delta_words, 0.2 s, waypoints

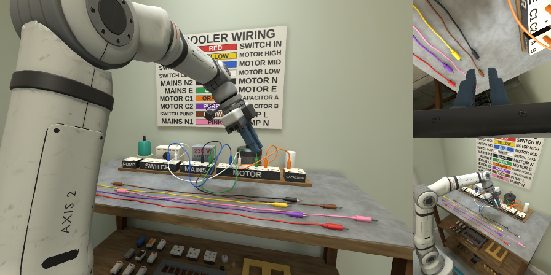R 139 103 565, 51 86 -5, 50 -25 83, 17. Camera 248, 0 14 99, 100 0 0

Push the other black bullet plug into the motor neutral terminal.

R right 19 down 15 near 12 tipnear 7 ccw 7 tipright 2
